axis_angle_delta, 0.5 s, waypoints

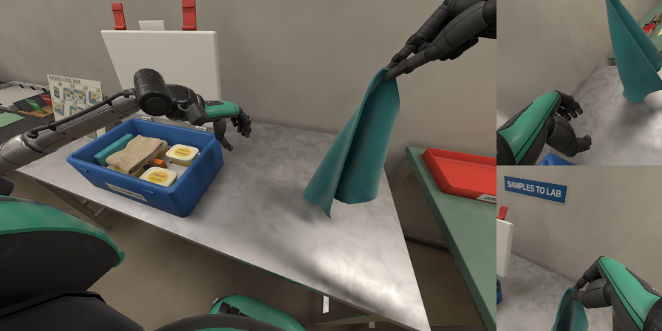R 496 -92 1245, 25 50 -83, 93 10 35, 0, tips 15 39 125, 17 52 126, 7 45 63, -10 43 56, -22 42 51. L 454 191 1066, 19 -18 -96, -86 44 -25, 44, tips 15 -17 124, 21 -76 125, 4 -76 125, -12 -77 122, -28 -79 109. Base. Head 20 40. Camera 120 29 1333, 66 26 -71, 34 -94 -3

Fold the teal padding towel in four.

right position: 1.5 1.4 0.4; rotation: -0.01 0.01 -1.00 4.3; thumb: 0.3 2.7 -1.1; index: 0.5 -2.4 -1.1; middle: 0.0 0.0 0.0; ring: 0.0 0.0 0.0; little: 0.0 0.0 0.0
left position: 2.3 -1.7 -2.9; rotation: -0.58 -0.07 0.81 18.5; gripper: 4.4; thumb: 0.0 0.0 0.0; little: 0.0 0.0 0.0
base: 0.0 0.0 0.0
